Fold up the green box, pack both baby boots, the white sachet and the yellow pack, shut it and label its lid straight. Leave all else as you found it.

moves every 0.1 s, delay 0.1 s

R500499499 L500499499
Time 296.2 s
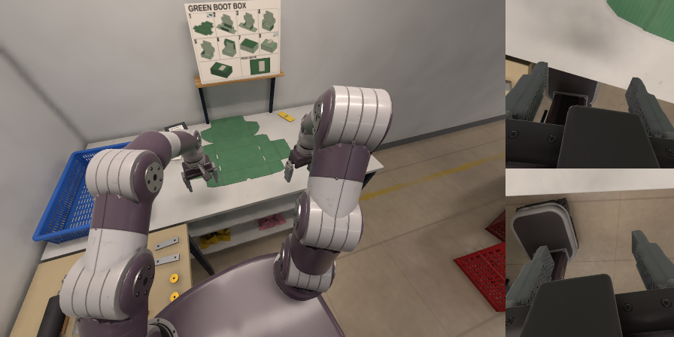C550 R545642359501600500590499544094e536542304 L451654355500600501590500543094e448563294 E475549

R500496499 L500496499
R499489499e500491500 L500489499e500491500
R499482498e500482500 L499482498e500482500
R499479498e500478502 L499479498e500479501
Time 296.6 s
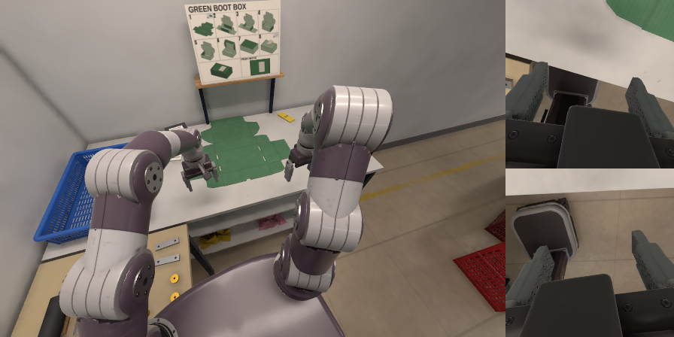C551 R545641359501600500590499544094e536543304 L452653355500600501590500543094e448564294 E475549

R500483498e500483502 L499483498e500483501
R500490499e500491501 L500490499
hold
hold
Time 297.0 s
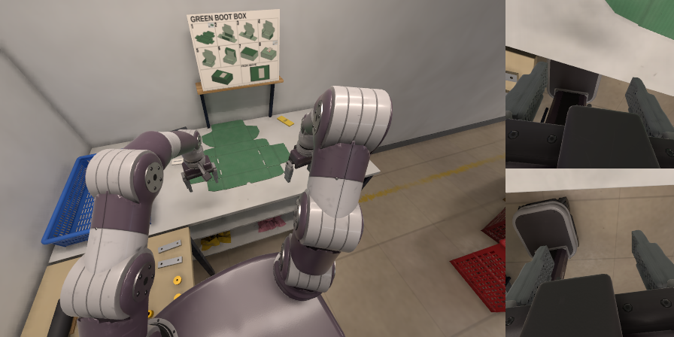C550 R545642359500600500590500544094e536542305 L452654355500600501590500543094e448563294 E475549

hold
hold
hold
B503497499
B511490496
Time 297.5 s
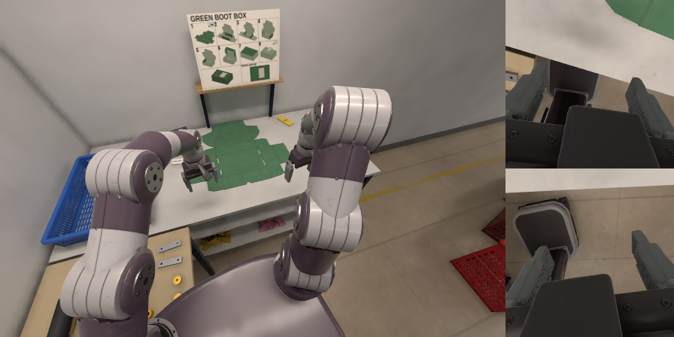C550 R546642359501600500590499544094e536542304 L452654355500600501590500543094e448563294 E475549

B520481492
B528473489
B535466487
B541460484
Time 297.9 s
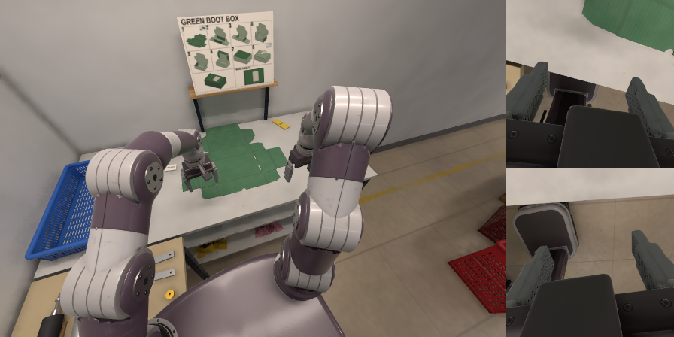C550 R546641359501600500590499544094e535542303 L452654356500600501590500543094e448563292 E475549

B545456482
B547454482
B548454482
B547455482
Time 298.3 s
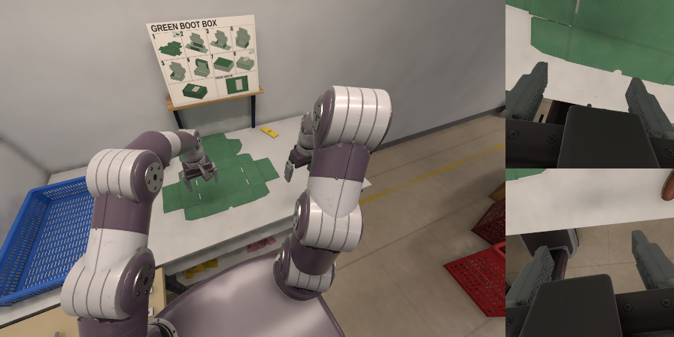C550 R546642359501600500590500544094e534542301 L452654355500600501590500543094e447563290 E475549

B543459483
L499498497 B539462485
B532469488
B524477491
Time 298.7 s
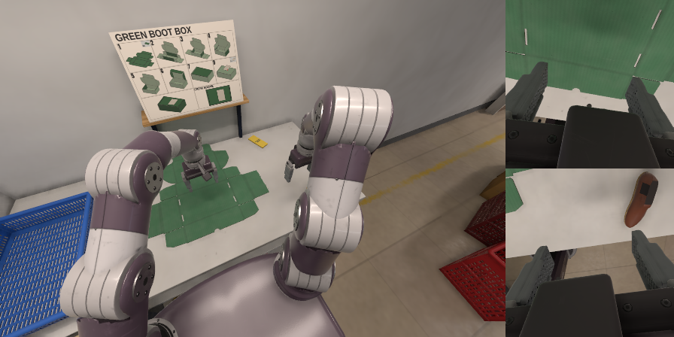C551 R545642358500600500590500544094e534542301 L451654355500600500590500543094e447563290 E475549

B515486494
B506494497
hold
hold
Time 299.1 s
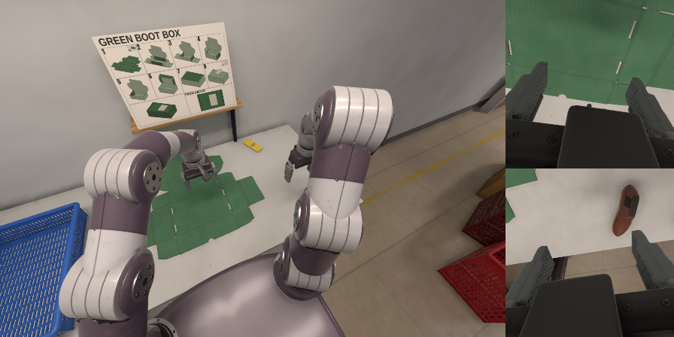C551 R545642358500600500590500544094e535541303 L451654354500600500590500543094e448562293 E475549

hold
hold
hold
hold
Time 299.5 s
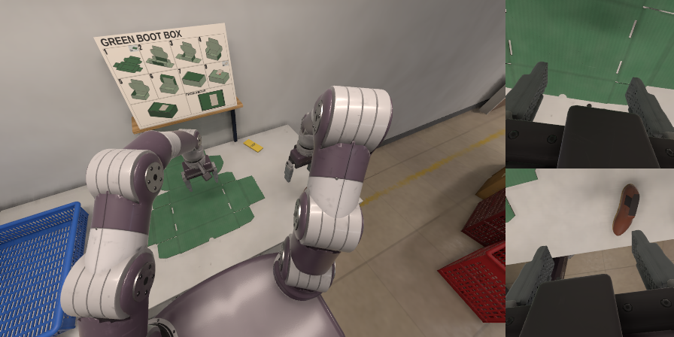C550 R545642359500600500590500544094e536542304 L452654355500600500590500543094e448563294 E475549

hold
E502501
E517510
E539522
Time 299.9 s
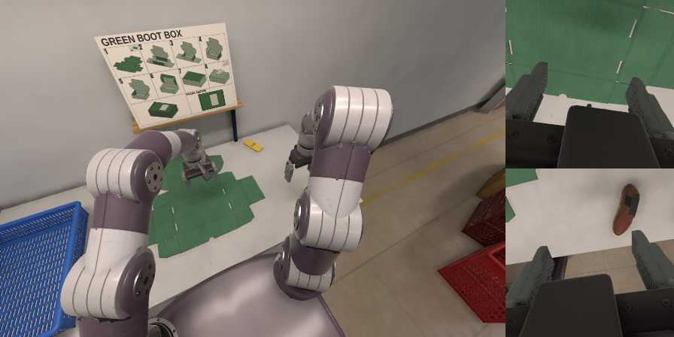C551 R546642359500600500590500544094e536542304 L452654356500600501590500543094e449563294 E475549

E556532
E553530
hold
hold
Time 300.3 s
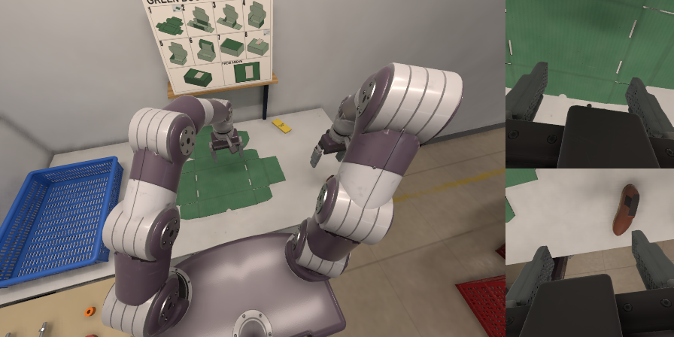C557 R572639349500600500597500525094e551539297 L479651365500600501597500524094e463560305 E487556

hold
hold
hold
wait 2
R490504507500500500466 L488503502500500500466
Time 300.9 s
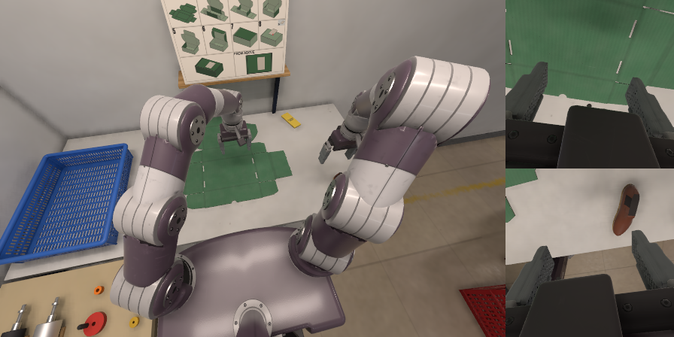C558 R576639346500600500598500521094e553539296 L484651366500600501598500521094e466560307 E489557

R479510516500500501500 L475508505501500499500
R467516525501500501500 L466512508
R460520531501500502500 L462513508501500499500
R457522534501500502500 L461514508502500499500
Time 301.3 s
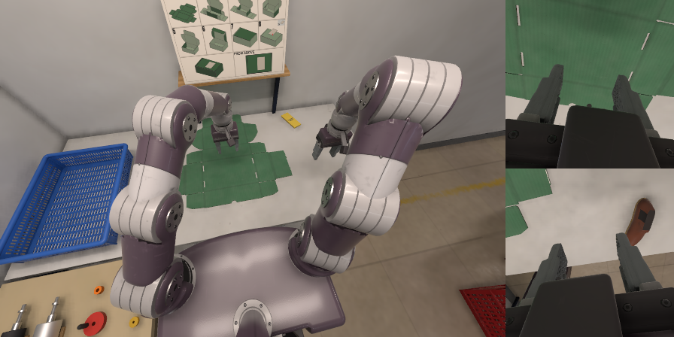C558 R566644354500600500598500521060e552541301 L473655368501600501598499520060e461561309 E489557

R456522534502500502500 L461513508502500499500
R456522533502500502500 L461512508501500499500
R456522534502500503500 L461513509501500499500
R456522535 L461514508502500499500
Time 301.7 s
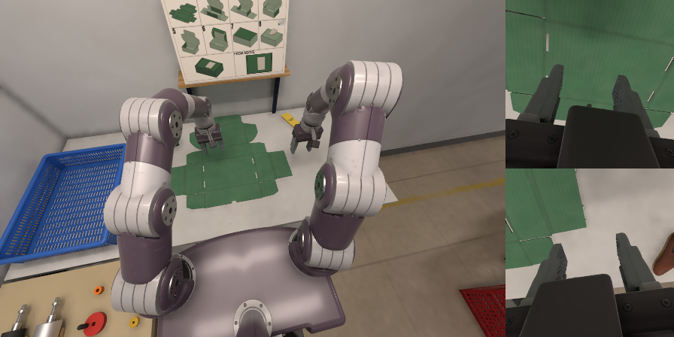C558 R548654369497600501598503521060e546549315 L457660372503600503598496520060e453564312 E489557

R455523536502500502500 L460513509502500499500
R456522535502501503500 L461513508501500499500
R456522534502501503500 L461513509502500499500
R457522534502500503500 L461514509502500499500
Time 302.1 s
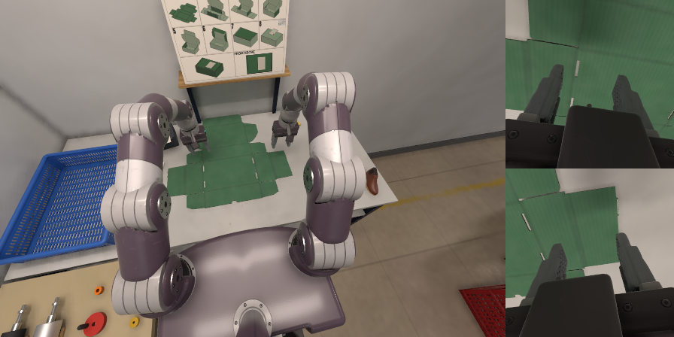C558 R530664384494600502598505520060e538560327 L441667376505600504598494520060e444569315 E489557

R459521532 L462513508
R467517525502500502500 L468511507501500499500
R477511518 L476508505
R488505509 L487504502
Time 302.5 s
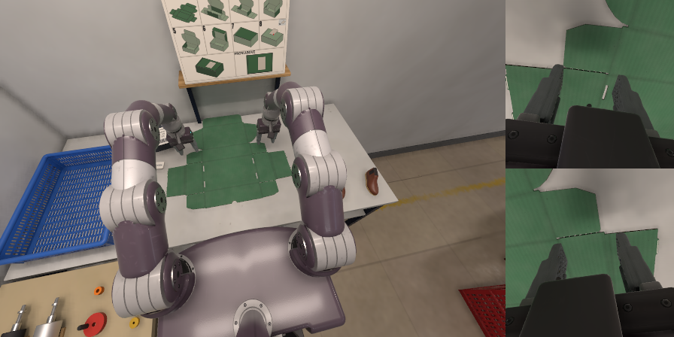C558 R515672395492600502598507520060e530574336 L426672379507600506598492520060e435577318 E489557

L496500499501500501500
hold
hold
hold
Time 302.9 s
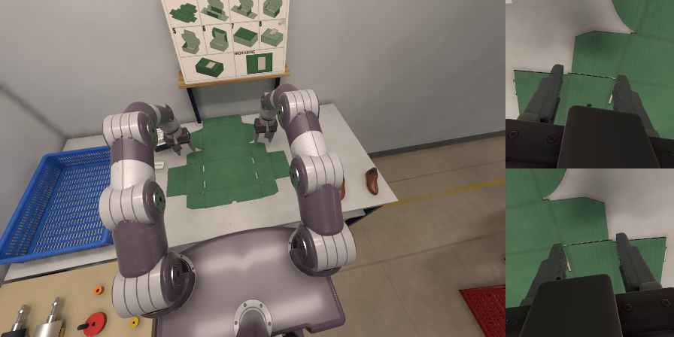C558 R513673397492600503598507521060e528577338 L423673380507600507598492520060e432578318 E489557

R500499500
hold
hold
hold
R500508499 L501507499
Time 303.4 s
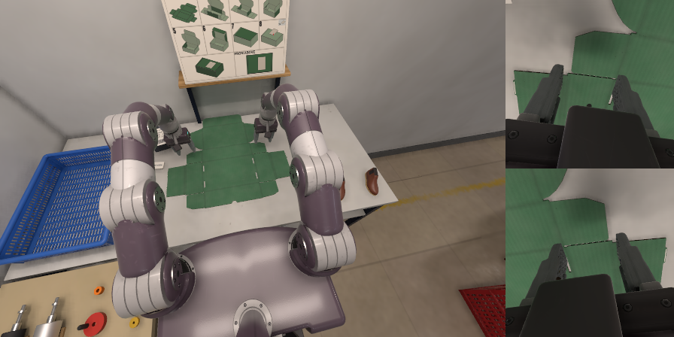C558 R513673397492600504598507521060e528577338 L424673380507600507598492520060e433578318 E489557

R500517500 L501516499
R499522500 L501522499
R499521500 L501522499
R499520499 L501521498
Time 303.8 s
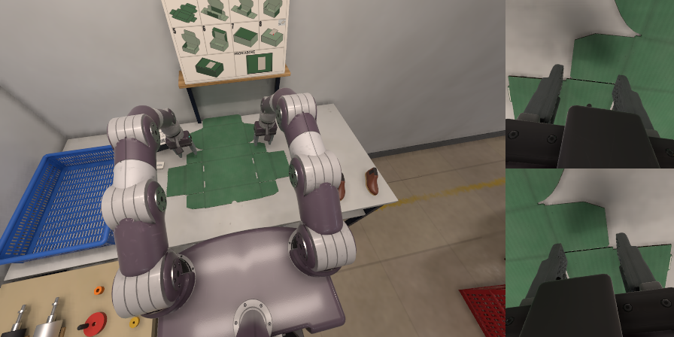C558 R512679398492600503598507521060e528582340 L424679380507600506598492520060e432582320 E489557

R500518499 L501518498
R500513499 L500513499
R500508499 L500509499
R500503499
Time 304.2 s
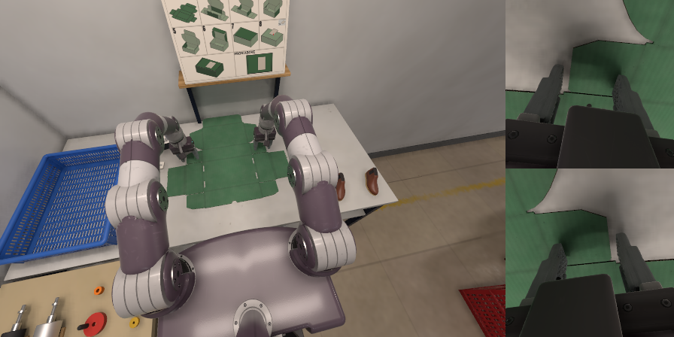C558 R512687398492600503598507521060e527587341 L424687380507600506598492520060e432587321 E489557

hold
hold
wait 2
R498500498 L504500500
R495501498500499501500 L507499501
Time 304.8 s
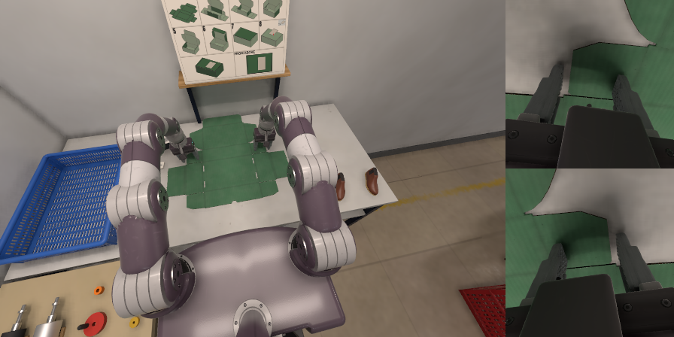C558 R512688398492600504598507521060e527588342 L424688380506600507598493520060e432588322 E489557

R492500497 L510499501
R491500497 L509499501
R493500498 L505499500
L504498500
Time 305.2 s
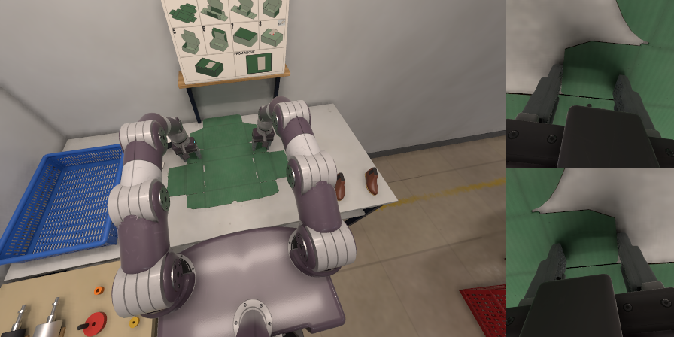C558 R510688397492600504597507521063e526587341 L426688380506600506598493520062e433588322 E489557

R495496498 L505494500
R495491498 L505490500
R494487498500500502506 L506487500501499498506
R493486497 L507487500
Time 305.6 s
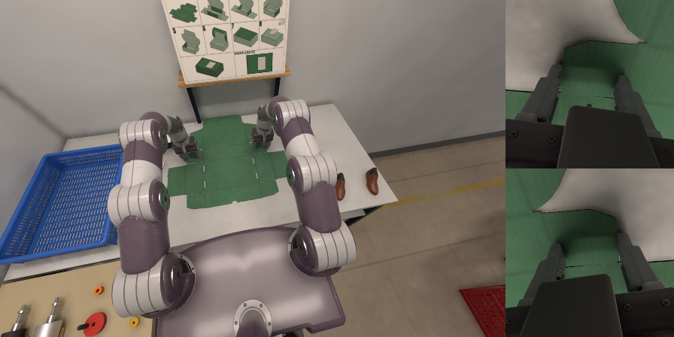C558 R510687397493600504597506521063e526586341 L427686380505600506598494520063e434587321 E489557

R491487497 L509487501
R490488497 L510488501500500498500
R490491497 L510490501
R492495498 L508495501
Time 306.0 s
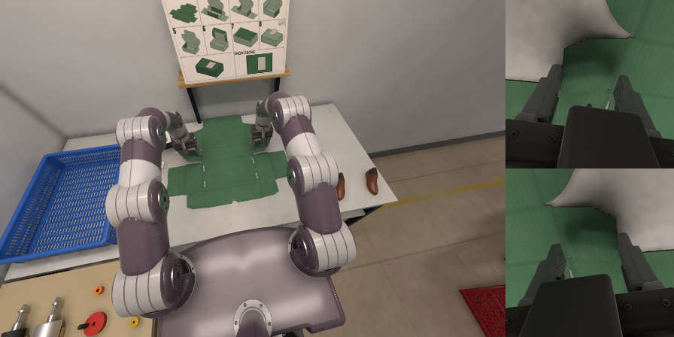C558 R509681397493600504597506522063e525583340 L428680381505600506598494520063e435583321 E489557

R499504499 L501504499
R506514501 L493514498
R508520501 L491521498
R507519501 L493520498
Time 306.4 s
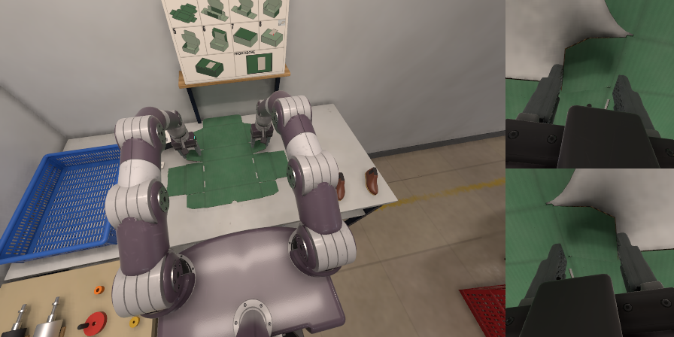C558 R509682398492600504597507522061e526584340 L427681381506600507598493520061e434584321 E489557

R502512500500500501514 L498512498501500500514
R497504498 L504503498
R495495497502500500490 L506494500501500500493
R495488497 L505488500502500500500
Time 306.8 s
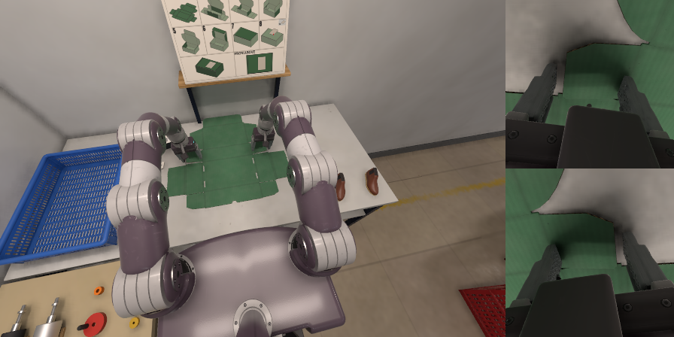C558 R510688397490599503597509521074e527587341 L426687380507600507598492520074e433587321 E489557

R493481498503500500500 L507483500503500501500
R488479497 L512480501
R484479496502500501500 L517479502502500500500
R480481495502500502500 L521481503502500499500
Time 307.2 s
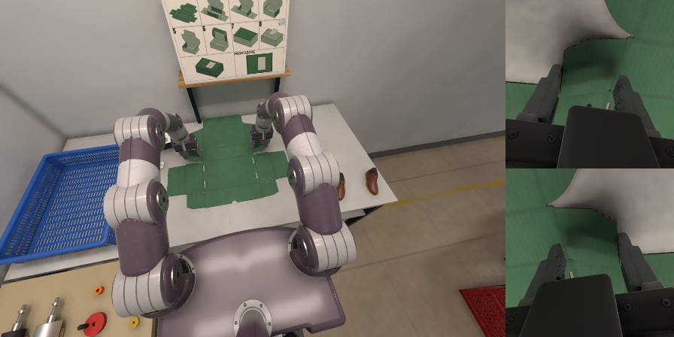C558 R508681397491599507597507521062e525581339 L429681381505599510598493520062e435582320 E489557

R477484495502500502500 L523484504502500499500
R476486494502500501500 L524486504503500499500
R475489493502499501500 L526490504503500500500
R475493493502499501500 L526494504502500500500
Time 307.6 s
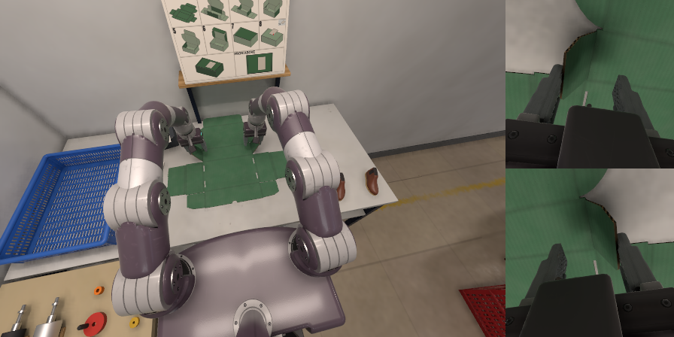C558 R499674395490599510597508521061e521576335 L438674383505599513598492520060e441576318 E489557

R477499494501500501500 L524499504
R480504495500500502495 L521503504501500499496
R482509496499500503500 L518509503500501497500
R485512496498499504494 L515513502500501495494
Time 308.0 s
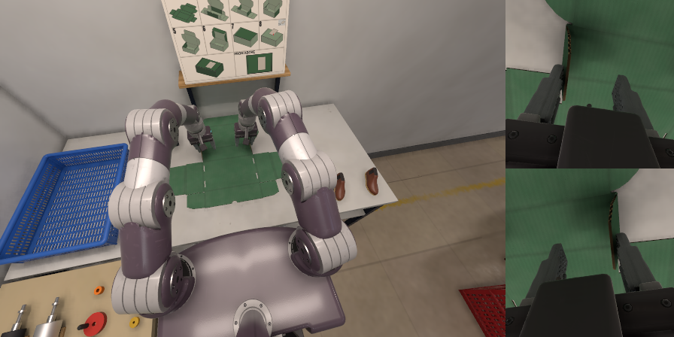C558 R489673393488599512597509522056e516576333 L448673385505599515598492519056e446576319 E489557

R488515497497499504500 L512515501499500494500
R491517497497499505494 L509517500499500494494
R496518498497500506500 L504518500500501494500
R500517499497500506492 L501517499500501494492
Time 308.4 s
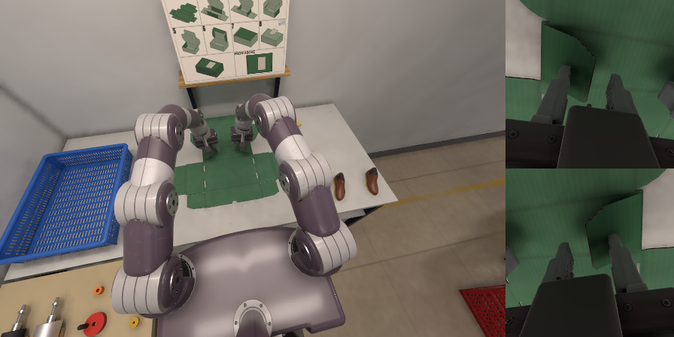C558 R484680392483598508596515522044e514582335 L453679386512598514597485519044e447582321 E489557

R502514500498500504500 L499514499500500495500
R502510500499499503500 L498510499500500497500
R501505499
hold
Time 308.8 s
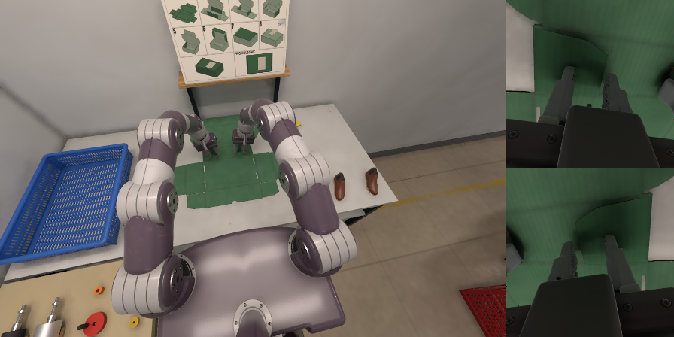C558 R484685392477597504595521522035e516586338 L453685386519597513596479518035e444587323 E489557

hold
hold
hold
B496500500
B485500500
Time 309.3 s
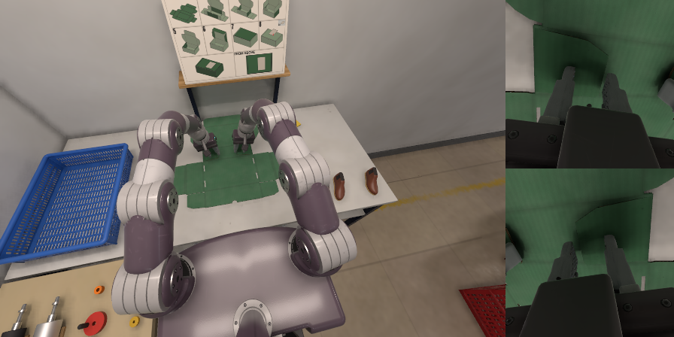C558 R484685392477597504595522523035e515587339 L453685386519597513596478518035e444587324 E489557

B469500500
B455501500
B446501500
B444501500
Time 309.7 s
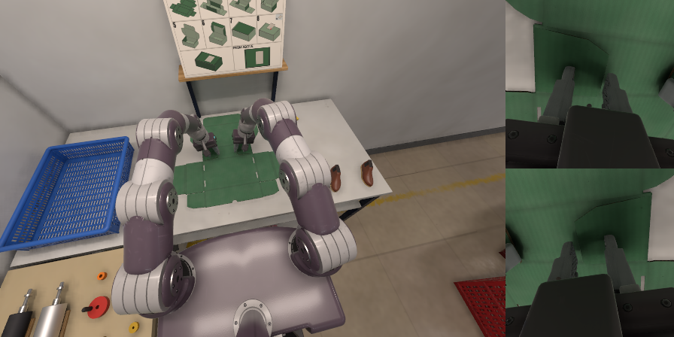C558 R484685392477597505595522523035e515586340 L453685385519597514596479518036e444586325 E489557

R501505499 L500504499499500499500 B447500500
B457500500
B471500501
B487500500
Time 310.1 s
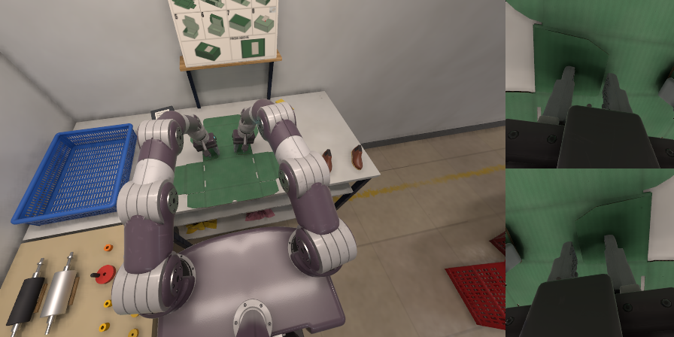C558 R483685393476597505595522523035e515587341 L452685387520597514596478518036e443588326 E489557

L499504502
hold
hold
hold
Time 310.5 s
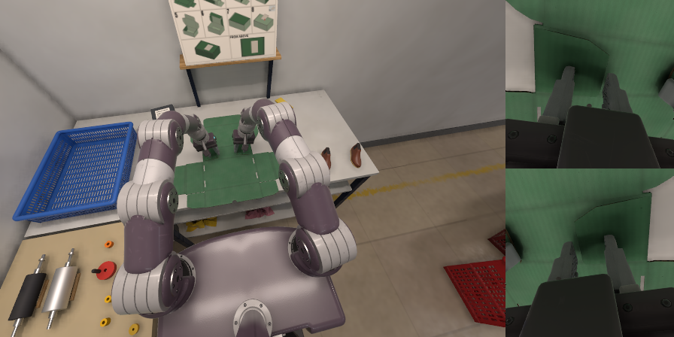C558 R484685392477597504595522522035e516587339 L453685386520597513596478518036e444588324 E489557

R505493501501501499500 L498493500501500502500
R511486503502501497500 L494486499501500504500
R517478504504501496500 L487477497502500504500
R523474503504501496500 L481474494502500505500
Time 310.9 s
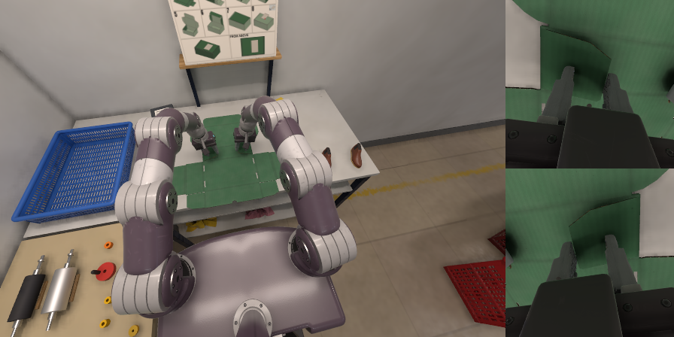C558 R487682392479598506596519522038e517584337 L451682385516598513597481518038e445585322 E489557

R529479504503501496500 L474479492501500506500
R531485505502500494506 L471485493500500506540
R523473504501499493500 L478473495498500506540
R514460500500496493500 L486461492497502506540
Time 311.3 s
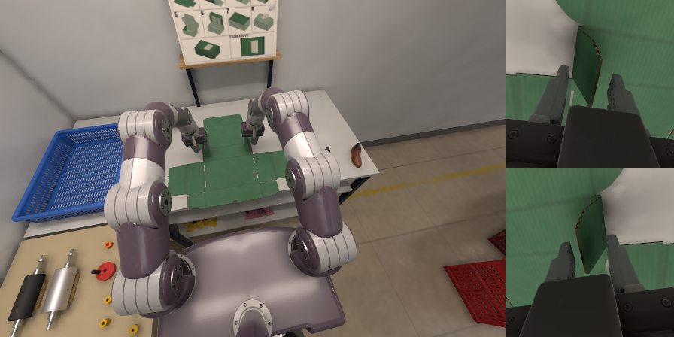C558 R498673395486598510597512522044e521576335 L441673383509598515598488518063e441577318 E489557

R504469493499487494500 L502471482498512506518
R498488489499477495500 L515491472499522506500
R495502487500470496500 L522505466500527506500
R494505486500468497500 L524508465501530506500
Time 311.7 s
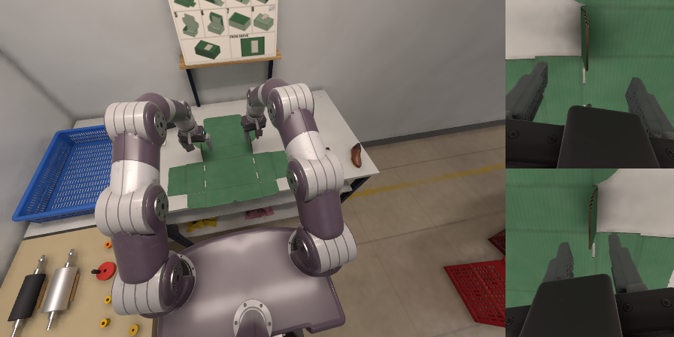C558 R499664393491599507590505544044e522570332 L443665376504599512600497497094e444567313 E489557

R493504485500468497500 L524508463501530506500
R494503485500469497500 L524508462500530506500
R494504485500469498500 L523509463500530506500
R494505485500468498500 L524509463500531505500
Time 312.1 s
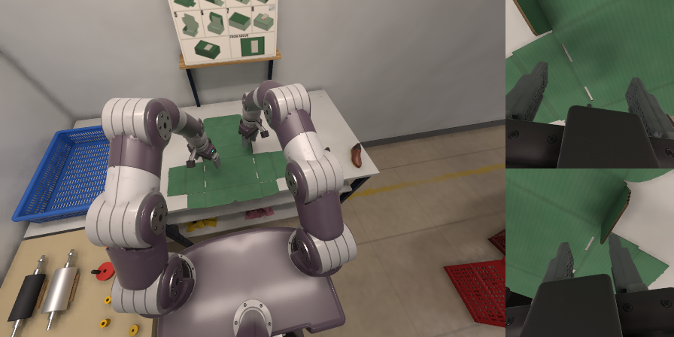C558 R496666387493600503560502580044e519570331 L453668360500599513589506454094e450560307 E489557

R494505486500468497500 L524509464500530505500
R494504486500468497500 L523508464501530505500
R495505486500468497500 L523508464501530505500
R495506486500469497500 L523509464501530506500
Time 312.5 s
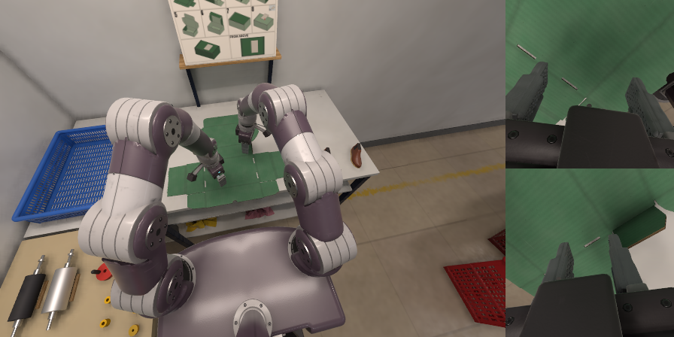C558 R494668381497600500517500599044e517569329 L463672345498599515559513420094e457557301 E489557

R495515488500474498500 L521510467501527505500
R496526490500479499500 L518511473501522504500
R498536494500488499500 L512520483503515504500
R499539498 L507528490505509503500
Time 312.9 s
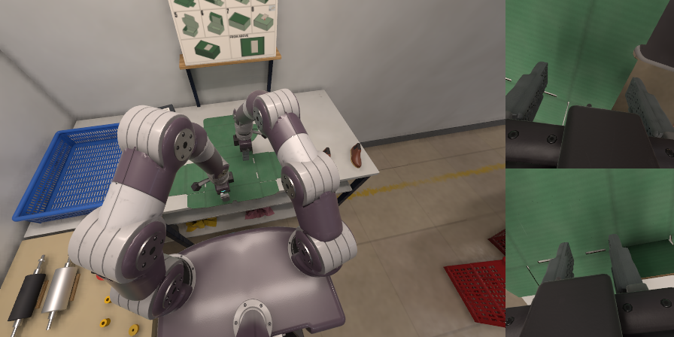C558 R492677377500600499481501598044e513572329 L472677334496598518525519405094e464557296 E489557

R500530500501500500500 L503529495505504501500
R500519499 L500524498505501501500
R500511499 L499514499
R500509499
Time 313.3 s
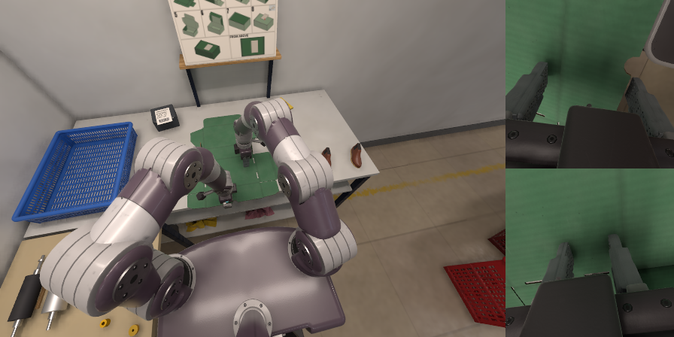C558 R492688377500600500479500598043e511580333 L473689332494597525519525405094e465569290 E489557

R501509499
hold
hold
hold
hold
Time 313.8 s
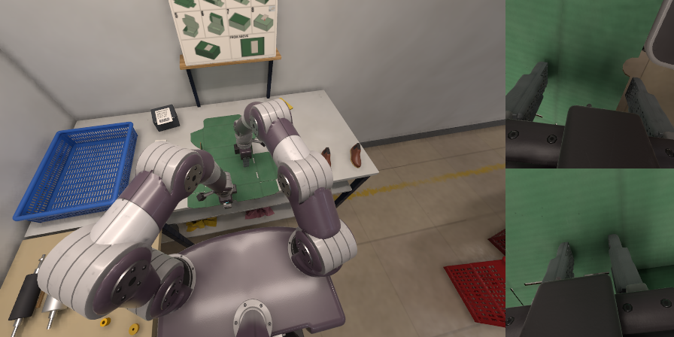C558 R492688378500600501480499598043e511581334 L473689332494597525519526405094e465571291 E489557

L500500502
hold
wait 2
L500499504
L500499508
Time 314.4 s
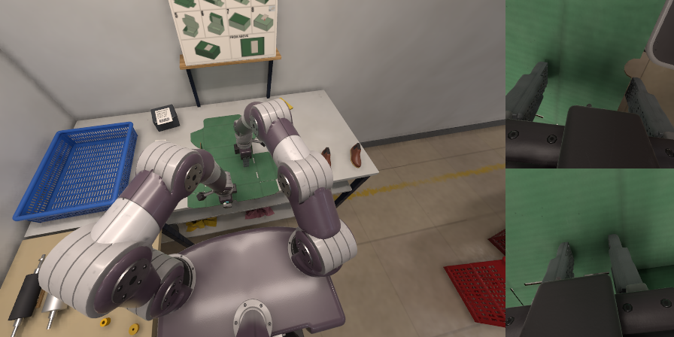C558 R492688378500600501480499598043e511581334 L473689333494597525519526405094e465571291 E489557

L500499508
L500499506
L500498505
hold
